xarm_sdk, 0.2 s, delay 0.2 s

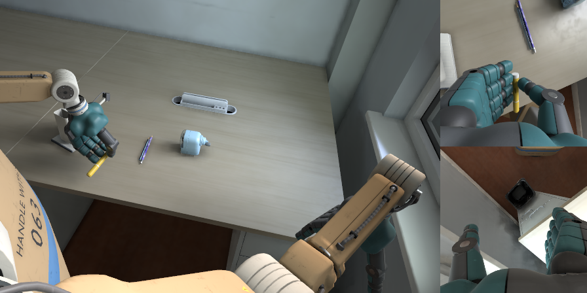R 661 -241 942, 0 0 -100, 0 100 0, 156, tips 0 -96 181, 43 93 184, 14 93 184, -14 93 184, -43 93 184. L 344 472 832, 28 -8 -96, 44 -88 20, 9, tips 0 23 180, 43 -12 184, 14 -12 184, -14 -12 184, -43 -12 184. Camera 132 -358 1616, 48 56 -67, 82 -57 11
right.set_servo_cartesian([661.2, -241.2, 942.0, -179.9, -0.2, -180.0])
right.set_gripper_position(850)
right.move_thumb(0.0, -95.8, 180.6)
right.move_index(42.7, 92.9, 183.7)
right.move_middle(14.2, 92.9, 183.7)
right.move_ring(-14.2, 92.9, 183.7)
right.move_little(-42.7, 92.9, 183.7)
left.set_servo_cartesian([343.6, 472.5, 832.1, 168.0, -11.8, 28.9])
left.set_gripper_position(50)
left.move_thumb(0.0, 22.6, 180.5)
left.move_index(42.7, -12.4, 183.7)
left.move_middle(14.2, -12.4, 183.7)
left.move_ring(-14.2, -12.4, 183.7)
left.move_little(-42.7, -12.4, 183.7)

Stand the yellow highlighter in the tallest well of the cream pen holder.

right.set_servo_cartesian([661.4, -241.2, 941.9, -179.8, -0.2, -180.0])
left.set_servo_cartesian([334.7, 492.6, 851.8, 163.0, -19.4, 28.9])
left.set_gripper_position(0)
left.move_thumb(0.0, 17.4, 178.7)
left.move_index(42.7, -11.2, 183.1)
left.move_middle(14.2, -10.4, 182.8)
left.move_ring(-14.2, -10.4, 182.8)
left.move_little(-42.7, -11.2, 183.1)
